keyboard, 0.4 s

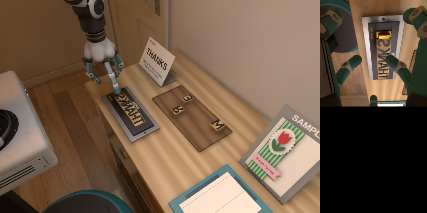R -207 498 636, 0 100 0, 91 0 -42, 136, tips 0 -80 147, 74 -24 146, 18 24 146, -69 95 129, -29 -10 147. Base. Camera 630, -2 72 69, 100 2 0

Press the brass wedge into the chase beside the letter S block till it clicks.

> d1 r1 w1 x1
